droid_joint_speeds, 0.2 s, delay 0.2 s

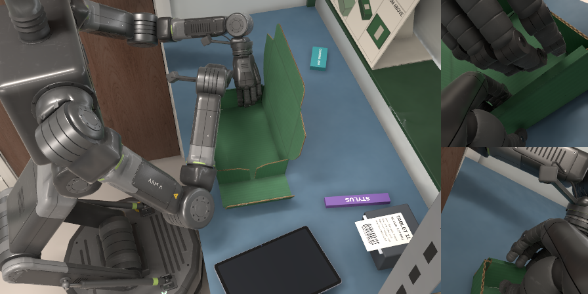R joints 34 15 -46 113 45 -74 0, 381 69 96, -1 20 -98, 46 87 18, 25, tips 15 27 124, 21 67 126, 4 66 125, -13 67 121, -27 69 109. L joints 47 20 -41 76 75 -88 -67, 477 76 25, 0 0 -100, 20 98 0, 17, tips 14 -33 123, 21 -65 125, 4 -65 124, -13 -66 121, -27 -69 109. Torso joints 306. Base. Camera 127 -851 1036, 18 60 -78, 94 -33 -4

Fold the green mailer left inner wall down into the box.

[0.02, -0.04, -0.02, -0.04, -0.02, 0.00, 0.01, 0.74, 0.000, 0.000, 0.000, 0.000, 0.000, 0.000, 0.000, 0.000, 0.000, 0.000, 0.000, 0.000, 0.000, 0.000, 0.000, -0.04, 0.02, 0.02, 0.04, 0.00, 0.03, 0.06, 0.81, 0.000, 0.000, 0.000, 0.000, 0.000, 0.000, 0.000, 0.000, 0.000, 0.000, 0.005, 0.000, 0.000, 0.000, 0.000, 0.000, 0.000, 0.000, 0.00]
